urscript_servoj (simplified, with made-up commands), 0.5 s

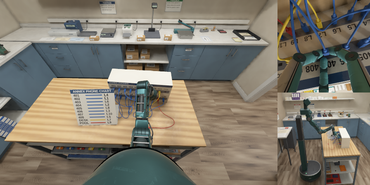R joints 3 29 88 -26 -102 -43, 651 -78 166, 71 -2 -70, 53 67 52, 14, tips 0 -10 153, 18 10 155, -14 8 152. Torso joints 820. Base. Head 0 50. Camera 106 0 811, 64 0 -77, 0 -100 0
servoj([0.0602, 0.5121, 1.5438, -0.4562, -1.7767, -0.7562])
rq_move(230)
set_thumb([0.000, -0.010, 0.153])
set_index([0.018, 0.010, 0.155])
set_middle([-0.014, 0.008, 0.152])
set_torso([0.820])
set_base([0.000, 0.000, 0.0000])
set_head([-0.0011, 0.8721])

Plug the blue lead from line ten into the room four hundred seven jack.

servoj([0.0595, 0.5138, 1.5414, -0.4564, -1.7743, -0.7537])
rq_move(213)
set_thumb([0.000, -0.018, 0.153])
set_index([0.022, 0.012, 0.155])
set_middle([-0.015, 0.009, 0.153])
set_base([0.000, 0.000, 0.0005])
